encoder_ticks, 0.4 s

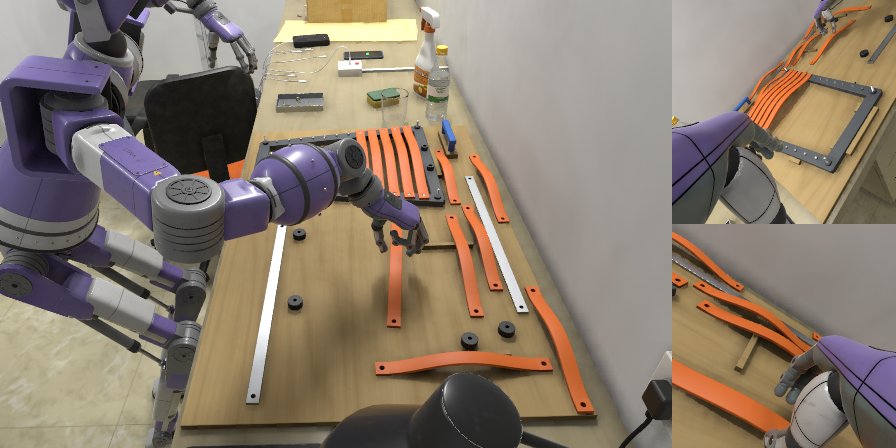R joints 109 57 -87 99 48 -65 67, 605 -280 837, 0 1 -100, 97 -26 0, 35, tips 15 22 124, 24 72 125, 7 72 125, -10 40 66. L joints 100 125 -62 135 122 -53 -28, 303 357 986, 0 0 -100, -82 57 0, 96, tips 15 12 123, 21 -106 124, 4 -106 125, -13 -107 122. Torso joints 349. Base. Camera 390 -1019 1479, 10 79 -61, 99 -15 -3
3293,2699,1053,3174,2598,1309,2810,35,15,22,124,24,72,125,7,72,125,-10,40,66,3180,3474,1341,3582,3437,1439,1727,96,15,12,123,21,-106,124,4,-106,125,-13,-107,122,349,0,0,2048

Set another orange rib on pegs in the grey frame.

3259,2685,1047,3155,2563,1329,2831,35,15,21,124,24,72,125,7,72,125,-10,40,66,3181,3475,1341,3582,3437,1439,1726,96,15,12,123,21,-106,124,4,-106,125,-13,-107,122,349,0,0,2048
